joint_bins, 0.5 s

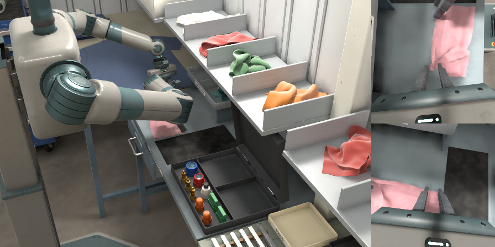R joints 59 -19 -104 66 38 -78 97, 540 254 18, 42 0 -91, 0 -100 0, 32. L joints 45 63 -69 84 90 -59 -68, 549 455 24, 5 -31 -95, -98 -18 0, 32. Torso joints 784. Base. Camera 7 -1286 1191, 28 77 -58, 94 -35 -2

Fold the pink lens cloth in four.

128 128 128 127 128 128 128 63 128 127 128 127 128 128 127 64 128 128 128 128
